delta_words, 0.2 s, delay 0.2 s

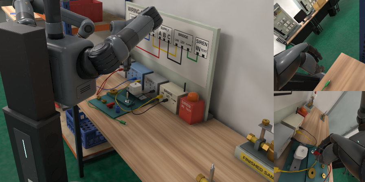R -50 564 1395, 1 100 -1, 30 -1 -95, 7, tips 17 35 123, 25 59 124, 6 58 124, -14 43 56. L -364 569 1502, 0 100 0, 98 0 20, 22, tips 17 -27 124, 25 -66 125, 6 -66 125, -13 -40 67. Base. Camera 747, 1 45 89, 100 -2 0

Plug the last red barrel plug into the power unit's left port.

R right 59 down 26 away 43 tipaway 2 ccw 14 tipright 2 close 7t503523490i499488496m500490495r500500500 L right 1 tipaway 0 close 1t500500500i500500500m500500500r500500500 B500500500
